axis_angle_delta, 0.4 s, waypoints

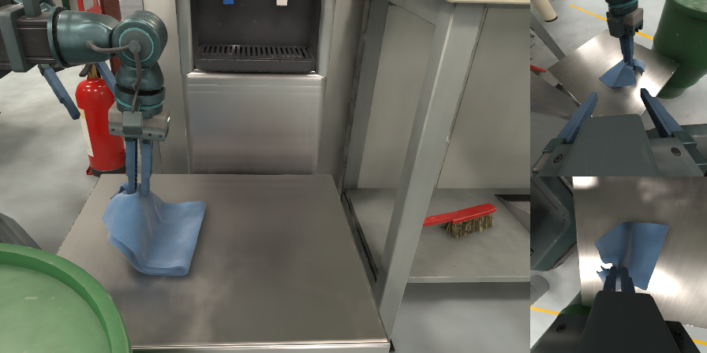R 343 -445 538, -9 10 -99, 70 -70 -14, 8. L 381 -275 621, 0 -76 -64, -100 0 0, 80. Camera 56 -971 909, 64 57 -52, 68 -74 3

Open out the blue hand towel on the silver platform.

right position: 2.4 -2.5 0.0; gripper: 0.7
left position: 0.0 0.0 0.0; rotation: 0.99 0.12 -0.04 0.1
